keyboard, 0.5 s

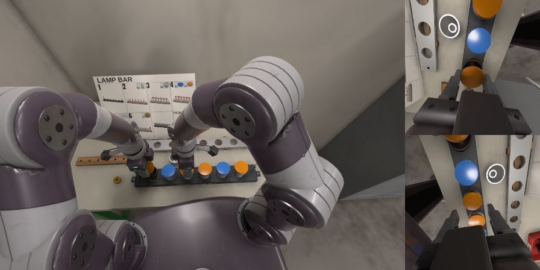R -52 608 276, 0 100 1, -5 -1 100, 68. L -209 615 271, 0 100 0, 5 0 -100, 52. Base. Camera 739, 0 83 56, 100 0 0

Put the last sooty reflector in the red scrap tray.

R> a117 f3 s6 L> a93 r11 s4 x10
